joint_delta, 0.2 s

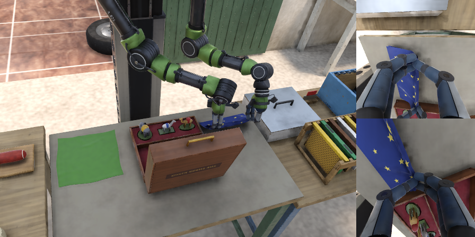R joints -49 30 59 30 -101 67, 418 221 59, 14 -1 -99, 95 -28 13, 0, tips 0 -5 142, 12 5 144, -12 5 144. L joints 33 -5 106 21 -75 140, 418 404 58, -12 0 -99, 99 -11 -12, 0, tips 0 3 141, 12 -7 144, -12 -6 145. Torso joints 716. Base. Camera 1184 -293 985, -65 28 -71, 32 94 9

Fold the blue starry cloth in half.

R514528428500527467500t500514492i500489495m500489495 L480523453483517513500t500487493i500513494m500513494 B500500500
